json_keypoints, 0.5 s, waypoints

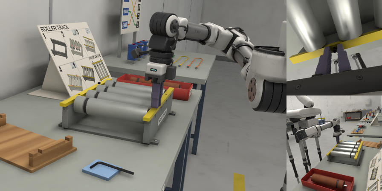R 546 -29 101, 0 -1 -100, -8 -100 1, 14. Base. Camera 353 880 377, 24 -93 -27, -96 -27 9
{"arm": {"points": [545.5, -28.3, 220.9, 547.4, -11.9, 100.8, 544.6, -46.2, 101.0]}, "base": [0.0, 0.0, 0.000]}

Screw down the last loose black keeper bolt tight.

{"arm": {"points": [545.9, -28.4, 221.3, 535.3, -15.8, 101.2, 556.2, -43.0, 101.4]}}
